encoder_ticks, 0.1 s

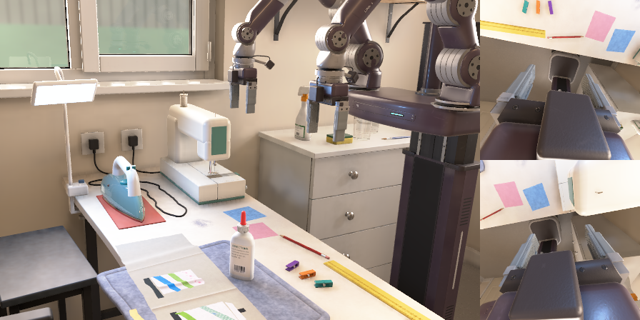R joints 12 27 14 97 0 43 -12, 462 -276 318, 0 0 -100, 0 -100 0, 94. L joints -10 22 17 101 0 39 10, 443 118 314, 0 0 -100, 0 -100 0, 94. Torso joints 795. Camera 1173 1021 551, -46 -85 -27, -88 47 3
2187,2351,2208,3148,2048,2533,1910,94,1929,2304,2242,3197,2048,2497,2167,94,795

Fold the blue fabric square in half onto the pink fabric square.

2187,2352,2207,3147,2048,2534,1909,85,1929,2305,2241,3196,2048,2498,2168,94,795
